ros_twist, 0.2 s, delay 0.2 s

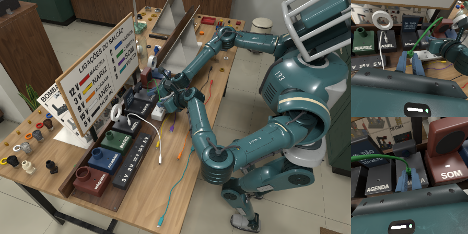R 678 -20 77, 82 0 -58, 0 -100 0, 12. L 547 138 184, 75 -27 -60, -34 -94 0, 16. Base. Camera 247 817 886, 22 -64 -73, -94 -33 0

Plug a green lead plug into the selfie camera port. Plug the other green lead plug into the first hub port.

right_twist: {linear: {x: 0.005, y: 0.001, z: 0.040}, angular: {x: 0.00, y: 0.00, z: 0.00}}
right_gripper: {position: 0.000}
left_twist: {linear: {x: 0.000, y: 0.000, z: 0.000}, angular: {x: 0.00, y: 0.00, z: 0.00}}
left_gripper: {position: 0.000}
cmd_vel: {linear: {x: 0.000, y: 0.000}, angular: {z: 0.00}}
